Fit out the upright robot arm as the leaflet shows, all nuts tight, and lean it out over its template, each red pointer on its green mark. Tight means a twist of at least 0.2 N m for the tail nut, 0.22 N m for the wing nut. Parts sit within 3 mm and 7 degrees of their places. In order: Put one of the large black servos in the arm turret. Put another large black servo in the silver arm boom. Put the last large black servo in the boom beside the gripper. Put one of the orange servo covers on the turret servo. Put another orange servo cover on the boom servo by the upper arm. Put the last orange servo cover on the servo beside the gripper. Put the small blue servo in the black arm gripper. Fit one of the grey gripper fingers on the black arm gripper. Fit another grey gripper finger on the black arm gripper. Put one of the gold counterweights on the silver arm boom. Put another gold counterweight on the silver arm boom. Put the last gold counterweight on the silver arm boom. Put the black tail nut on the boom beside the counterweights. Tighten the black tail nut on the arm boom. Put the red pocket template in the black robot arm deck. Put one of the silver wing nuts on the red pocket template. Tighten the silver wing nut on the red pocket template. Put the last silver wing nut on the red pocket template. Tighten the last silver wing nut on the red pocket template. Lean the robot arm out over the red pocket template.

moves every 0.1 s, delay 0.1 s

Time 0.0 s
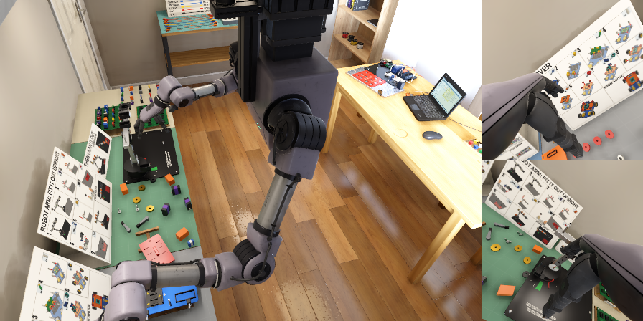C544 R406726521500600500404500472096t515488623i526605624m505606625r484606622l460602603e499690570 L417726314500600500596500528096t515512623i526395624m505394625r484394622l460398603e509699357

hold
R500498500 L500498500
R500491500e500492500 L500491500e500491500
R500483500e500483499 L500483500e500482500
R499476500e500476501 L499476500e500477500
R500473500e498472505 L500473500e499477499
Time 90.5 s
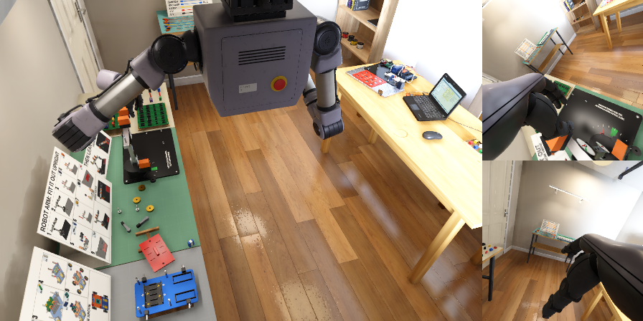C544 R541680598462586534496462592096t515488623i526605624m505606625r484606622l460602603e580691492 L391707530494600499475497403035t515478624i523428625m505428625r489460566l473462560e384651428

L543521453497530499500
L540523454497530499500
L537525455497529499500
L535527453497529499500
L533528452497529499500
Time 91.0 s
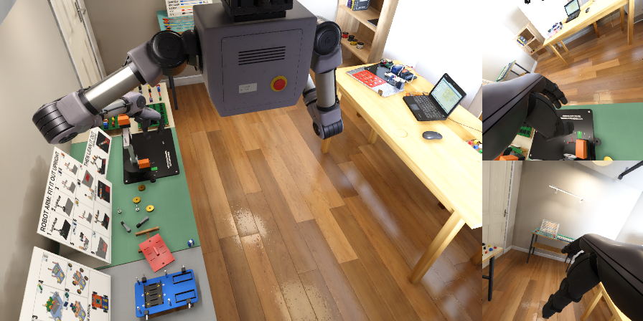C544 R541680598462586534496462592096t515488623i526605624m505606625r484606622l460602603e580691492 L413719506493600497429493430036t515478624i523427625m505427625r489460566l473462560e380637420

L531530449497530499500
L530531449497529498500
L528532447497529498500
L527532446497529498500
L525533446498529498500
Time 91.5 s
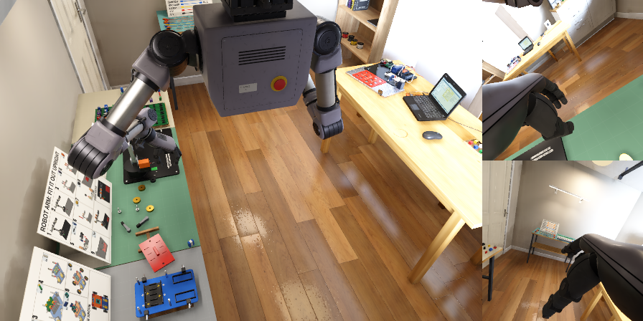C544 R541680598462586534496462592096t515488623i526605624m505606625r484606622l460602603e580691492 L429735479493600497403493476036t515478624i523427625m505427625r489460566l473462560e403654405

L525532449498529497500
L525531448498529497500
L525531448498528498500
L524530446499527498500
L523528447499526498500
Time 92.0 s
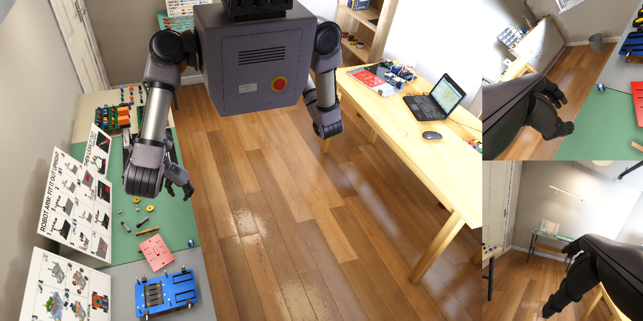C544 R541680598462586534496462592096t515488623i526605624m505606625r484606622l460602603e580691492 L442752452496600498404497527036t515478624i523427625m505427625r489460566l473462560e437665396

L520525450499525498500
L518522455499523498500
L516518463500520499500
L514515470500517499500
L509511480500511499500
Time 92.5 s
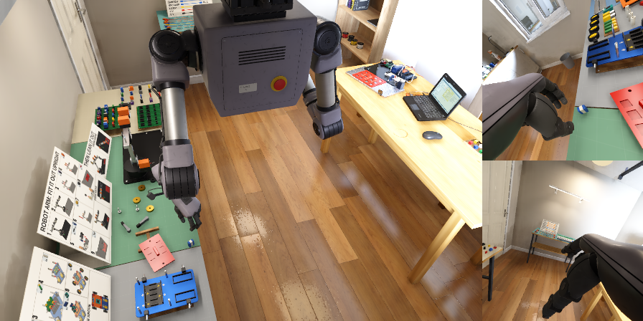C544 R541680598462586534496462592096t515488623i526605624m505606625r484606622l460602603e580691492 L452763430499600500423500563036t515478624i523427625m505427625r489460566l473462560e462664395

L505508488500506500500
L502505494500503501500
L502503497
L501502498500501500500
hold
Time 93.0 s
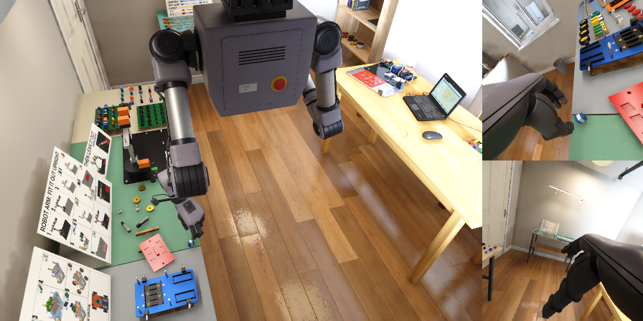C544 R541680598462586534496462592096t515488623i526605624m505606625r484606622l460602603e580691492 L454766425500600500429500570036t515478624i523427625m505427625r489460566l473462560e467664395

hold
hold
L498507498
L496514496500501500500
L496520496500502500500
L498522497500502500500
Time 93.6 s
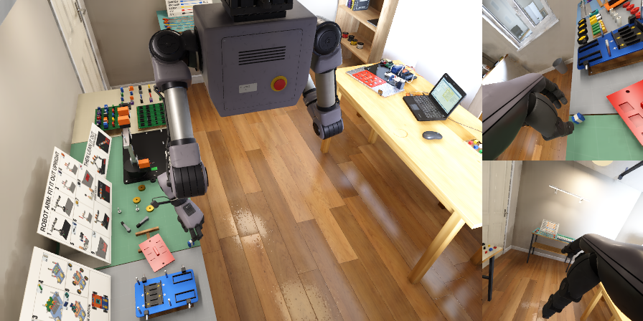C544 R541680598462586534496462592096t515488623i526605624m505606625r484606622l460602603e580691492 L453770424500600500429500571036t515478624i523427625m505427625r489460566l473462560e466665396

L499521498
L499517499t500498500i500501500m500501500
L500513499t500495500i500504500m500504500
L500509500
Lt500496500i500504500m500504500
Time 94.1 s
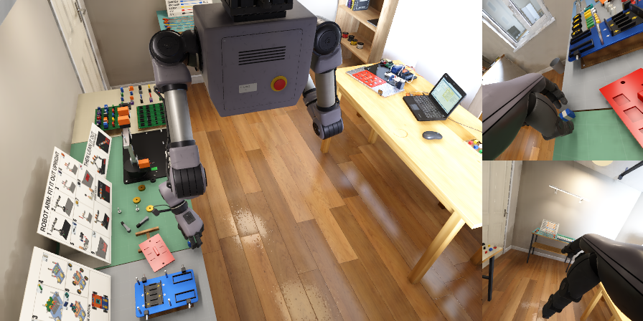C544 R541680598462586534496462592096t515488623i526605624m505606625r484606622l460602603e580691492 L452780423500600500431500572033t515477624i523429625m505429625r489460566l473462560e465670401

L500501500t500501500i500499500m500500501
Lt500495499i500502500m500502500r500500499l500500499
Lt500500501i500501500m500501500r500500499l500500501
Lt500497500i500504500m500505499r500499500l500500501
Lt500497500i500504500m500505500r500500501l500500501
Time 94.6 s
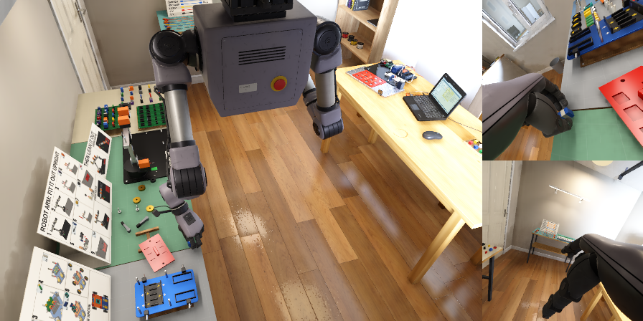C544 R541680598462586534496462592096t515488623i526605624m505606625r484606622l460602603e580691492 L452781423500600500431500572024t515472624i522432625m505433625r489460565l473462560e465671402

Lt500495500i500504500m500505500
Li500504500m500504500l500500499
Lt500496500i500504500m500505500
Lt500496500i500504500m500505500
Lt500495500i500504500m500505500
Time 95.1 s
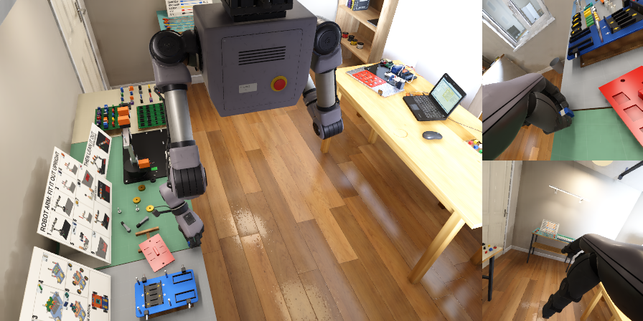C544 R541680598462586534496462592096t515488623i526605624m505606625r484606622l460602603e580691492 L452781423500600500431500572012t515467624i522439625m505440625r489460566l473462559e465671402

Lt500498500i500504500m500505500
Lt500498499i500501500m500501499
Lt501488496i500505498m500505497r500500498l500500499
Lt502478491i499509496m500509495r500500497l500500497
Lt503474489i499512495m500512494
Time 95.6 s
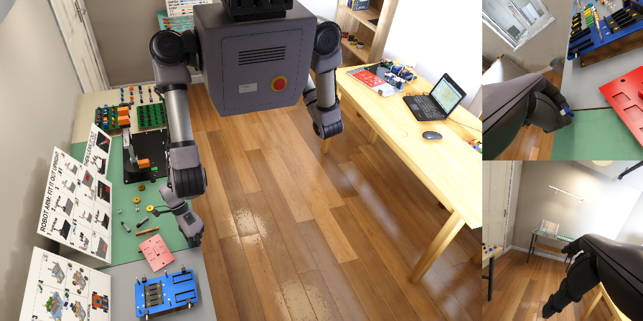C544 R541680598462586534496462592096t515488623i526605624m505606625r484606622l460602603e580691492 L452781423500600500431500572008t515465624i521441625m505443625r489460565l473462559e465671401

Lr500500497
L500499500r500500497l500500498
L500491501t503477490l500500498
L499483503500498500500r500500497l500500498
L491477514500490500500l500499498
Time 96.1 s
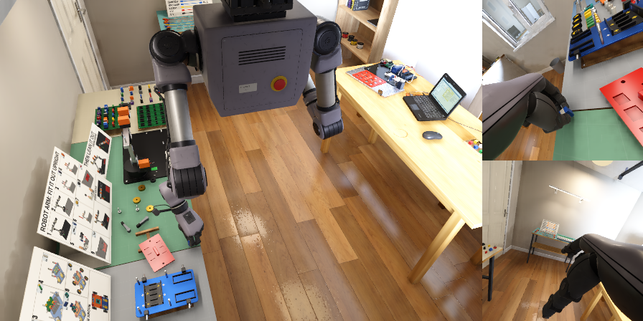C544 R541680598462586534496462592096t515488623i526605624m505606625r484606622l460602603e580691492 L452778423500600500430500572006t515463624i522441625m505442625r489460561l473462555e465670401

L483474528501481501500
L478472540502477502500r500499497l500499498
L478471546502476501500
L477471552502475500500
L478473554502476500500r500499499l500499499
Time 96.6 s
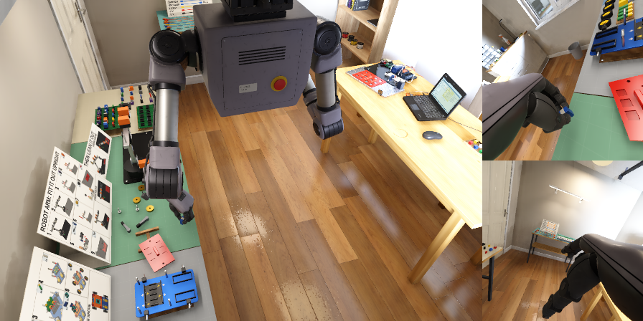C544 R541680598462586534496462592096t515488623i526605624m505606625r484606622l460602603e580691492 L443764441497600502410497543006t515463624i522441625m505442625r488459557l473461552e450666396

L479474555503477500500
L480475554503477500500
L479474555503476500500
L481474554503476500500
L481473556504476500500
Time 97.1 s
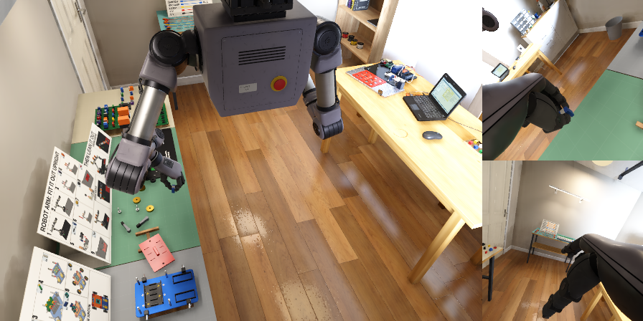C544 R541680598462586534496462592096t515488623i526605624m505606625r484606622l460602603e580691492 L432750469495600504400495501006t515463624i522441625m505442625r488458556l472460551e425664400

L481473555504476500500
L479473557504475500500
L479475557504475500500
L480476556504475500500
L480476556505474500500
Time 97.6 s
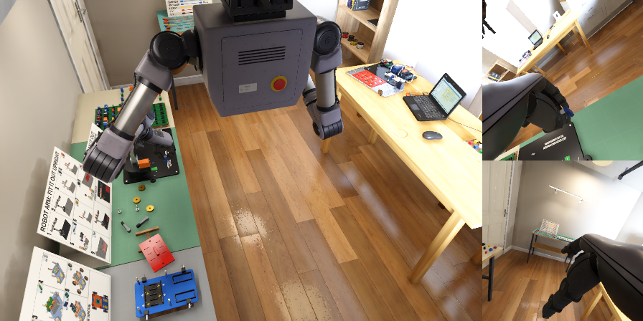C544 R541680598462586534496462592096t515488623i526605624m505606625r484606622l460602603e580691492 L421736498492599506410495457006t515463624i522441625m505442625r488458556l472460551e407663410

L480477554505474500500
L479477555505474500500
L477476557505473500500
L475477556506472499500
L472480553506472499500
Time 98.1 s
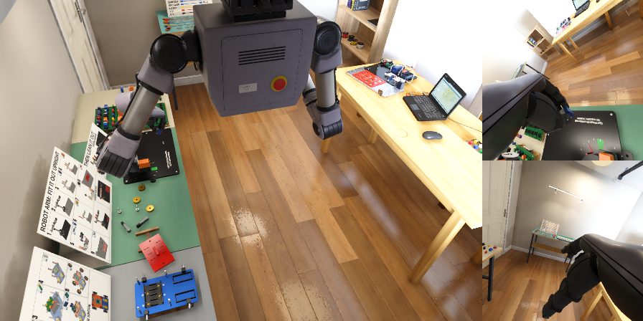C544 R541680598462586534496462592096t515488623i526605624m505606625r484606622l460602603e580691492 L409723528489599510440501420006t515463624i522441625m505442625r488458556l472460551e408673423

L469481551506471500500
L466482550506470500500
L463484547506470499500
L458488544507470499500
L455491540507471499500
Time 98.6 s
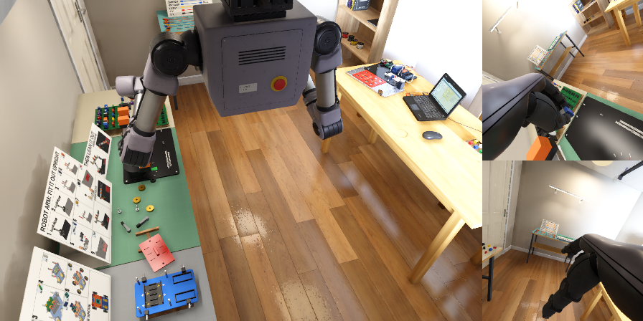C544 R541680598462586534496462592096t515488623i526605624m505606625r484606622l460602603e580691492 L391714554486598513489511401006t515463624i522441625m505442625r488458556l472460551e416685445

L456496533506474499500
L457500526505478499500
L462504518503485500500
L468506512502492501500
L477507507
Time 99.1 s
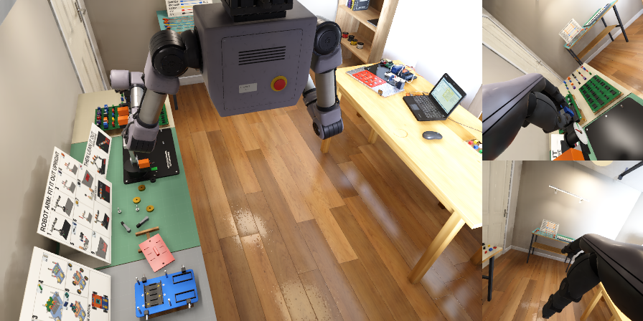C544 R541680598462586534496462592096t515488623i526605624m505606625r484606622l460602603e580691492 L369713568484598515526519405006t515463624i522441625m505442625r488458556l472460551e415685463

L486508503
L493506502
L497503501
L499502500
hold
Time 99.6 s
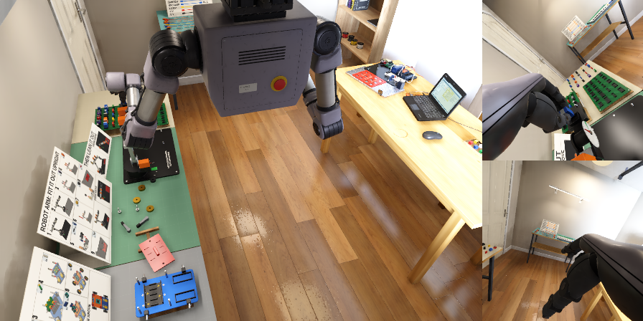C544 R541680598462586534496462592096t515488623i526605624m505606625r484606622l460602603e580691492 L364716569483597516527520406006t515463624i522441625m505442625r488458556l472460551e413684466

hold
hold
L500501500500501500500t503478491i499513495m500513493r500499499l500499499
L500503499500504500500
L500505499500505500500
L500506499
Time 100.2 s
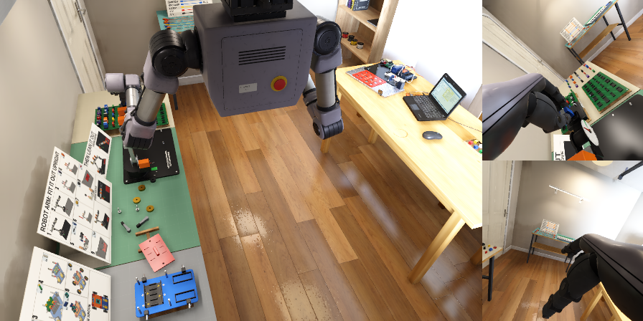C544 R541680598462586534496462592096t515488623i526605624m505606625r484606622l460602603e580691492 L364717569483597516524520405006t515463624i521441625m505443625r488457556l472460551e412684466

L501507500500501500500
L503505499
L503502499499500499500
L500501501495501495500
L497501503491501491500
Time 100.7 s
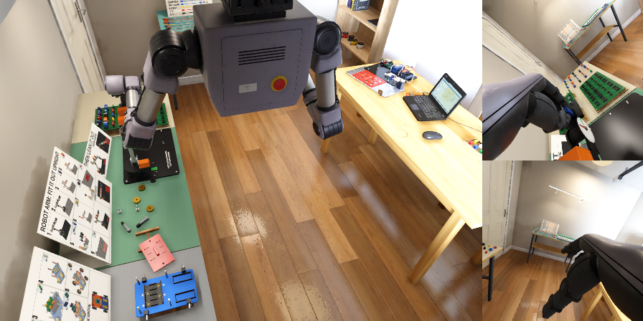C544 R541680598462586534496462592096t515488623i526605624m505606625r484606622l460602603e580691492 L364719569485598516522519404006t515463624i521441625m505443625r488457555l472459551e412684465

L496502503488501488500
L497502503489500489500
L498502501494500494500
L499503500498500498500
L499504500499500499500
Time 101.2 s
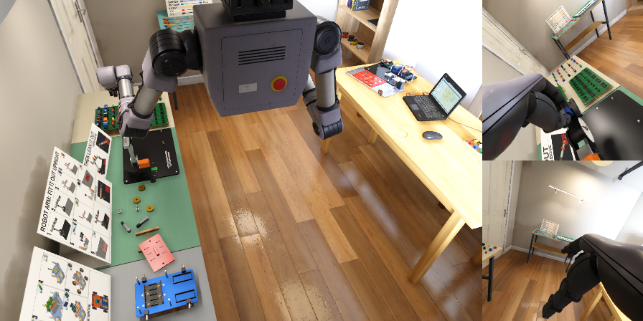C544 R541680598462586534496462592096t515488623i526605624m505606625r484606622l460602603e580691492 L363720570500600501522501403006t515463624i521441625m505443625r488457555l472459551e408680475

L500505499
L500505499
L500500500
L501500499
hold
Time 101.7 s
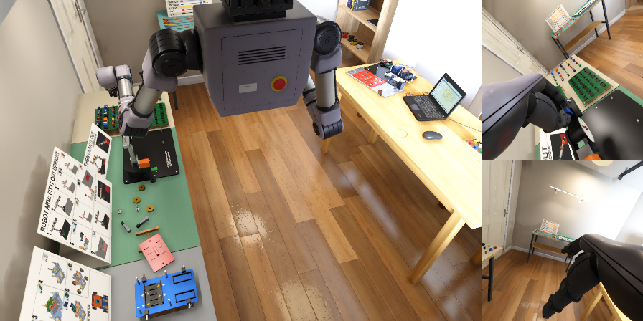C544 R541680598462586534496462592096t515488623i526605624m505606625r484606622l460602603e580691492 L363721570501600500522500403006t515463624i521441625m505443625r488457555l472459551e407679476

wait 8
Lt501487496i499507498m500507497
Lt500499500i500501500m500501500
Lt500501500i500499500m500499500
L500501500
Lt500501499i500499499m500500499
Lm500499500
Lt500504500i500496500m500496500
Lt500508500i501492500m500491500r500502504l500502504
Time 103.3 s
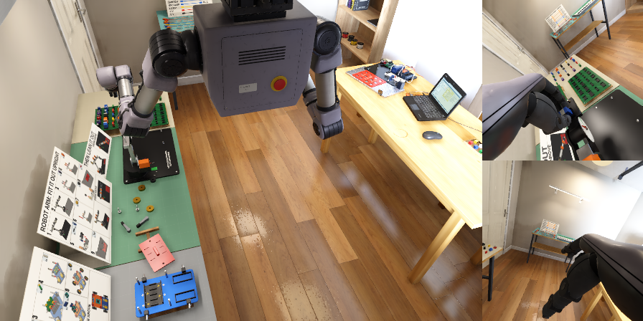C544 R541680598462586534496462592096t515488623i526605624m505606625r484606622l460602603e580691492 L363721570501600500522500403011t515466624i522439625m505441625r488457555l472459551e407680476

Lt500507501i501493501m500493500r500501505l501503505
Li500497500r500500507l501502506
Lr500501506l500501505
Li500501500r500501505
L500496499r500502503l500500502
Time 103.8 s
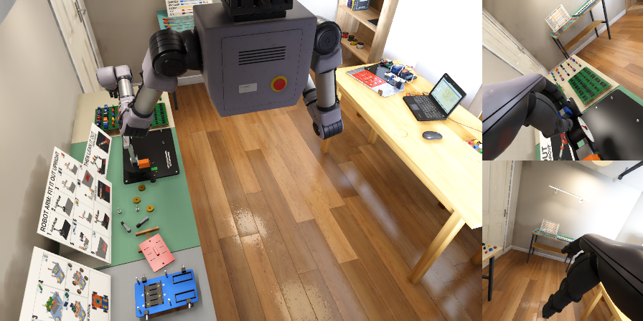C544 R541680598462586534496462592096t515488623i526605624m505606625r484606622l460602603e580691492 L363721570501600500522500403026t515473625i522432625m505433625r488458563l473462557e408680476

L500488498l500500501
L503477496500501500500t500502500i500498500m500498500
L509467491500503500500
L518466481500509500500
L528473467500518500500
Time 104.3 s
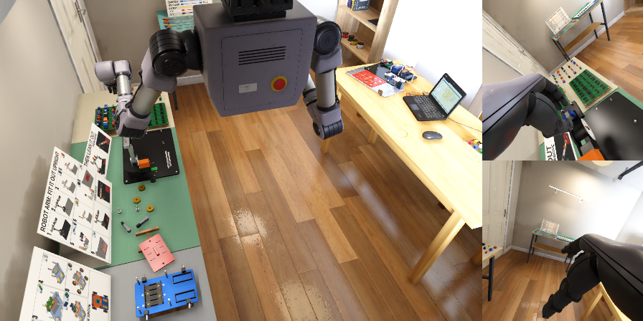C544 R541680598462586534496462592096t515488623i526605624m505606625r484606622l460602603e580691492 L365712568501600500521500402029t515475625i522431625m505431625r489460566l473462559e405679473

L535485456500525500500
L540495449500529499500
L539504448500530499500
L536512447500530499500
L532519447499530498500
